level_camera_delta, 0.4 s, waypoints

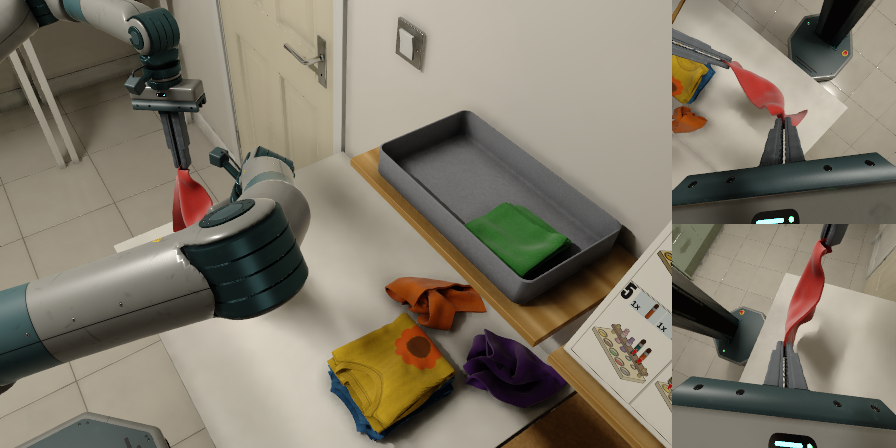R -213 831 738, -42 88 24, 69 14 71, 4. L -307 774 907, 4 98 -18, -98 7 17, 5. Base. Camera 1115, 0 73 69, 100 0 0

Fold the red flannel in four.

R497483493488509482502 L489519498497470502502 B500500500
